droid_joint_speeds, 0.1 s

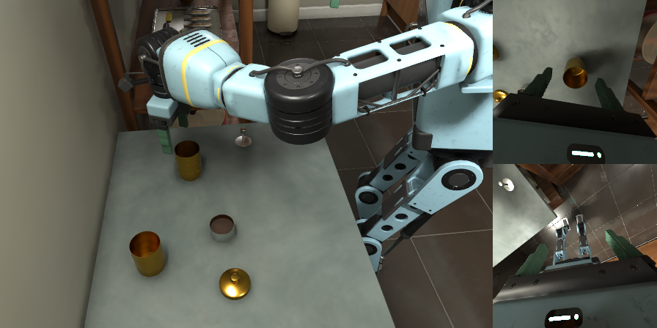R joints 102 29 -71 130 104 -104 103, 284 -95 316, 0 0 -100, 0 -100 0, 110. L joints 88 39 -83 69 81 -85 30, 567 309 128, 0 0 -100, 0 -100 0, 82. Torso joints 504. Base. Camera 242 900 711, 18 -67 -72, -96 -27 0

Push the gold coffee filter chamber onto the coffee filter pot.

[0.01, -0.01, 0.01, -0.01, 0.01, -0.01, 0.00, 0.00, -0.02, 0.09, -0.08, 0.21, 0.00, 0.08, 0.13, 0.25, -0.003, 0.000, 0.000, 0.00]
